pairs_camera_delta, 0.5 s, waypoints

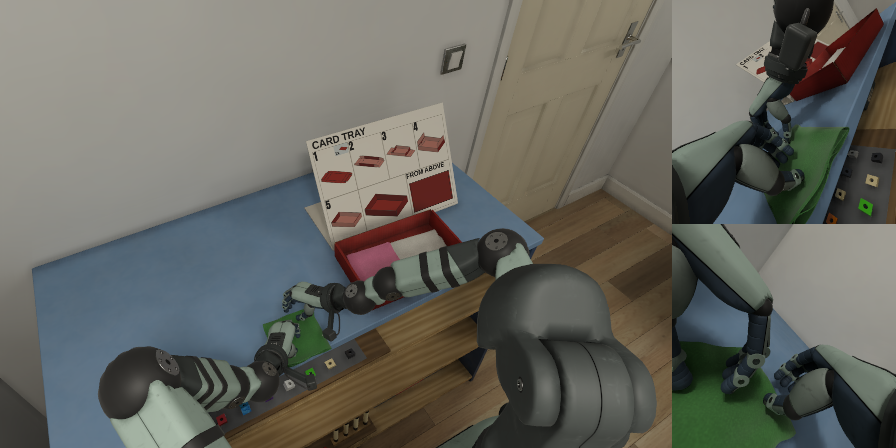R -100 208 1052, -39 61 69, -78 -62 11, 20, tips 13 23 104, 18 55 105, 3 55 105, -11 56 102. L -92 264 995, 18 40 90, -1 91 -41, 20, tips 12 -23 105, 18 -56 105, 3 -55 105, -10 -56 102. Base. Camera 911, 0 -71 -71

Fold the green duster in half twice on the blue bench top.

R: position x=+15 y=-6 z=-26 rotation rx=+2.1 ry=+0.5 rz=+0.4 grip=+8 thumb thumb_x=+0 thumb_y=-4 thumb_z=+0 index index_x=+0 index_y=+2 index_z=+0 middle middle_x=+0 middle_y=+2 middle_z=+0 ring ring_x=+0 ring_y=+2 ring_z=+0 | L: position x=-3 y=-6 z=-21 rotation rx=+0.9 ry=-1.8 rz=+0.8 grip=+10 thumb thumb_x=+1 thumb_y=+5 thumb_z=+0 index index_x=+0 index_y=-2 index_z=+0 middle middle_x=+0 middle_y=-3 middle_z=+0 ring ring_x=+0 ring_y=-2 ring_z=+0 | base forward=+0 left=+0 turn_left=+0.0
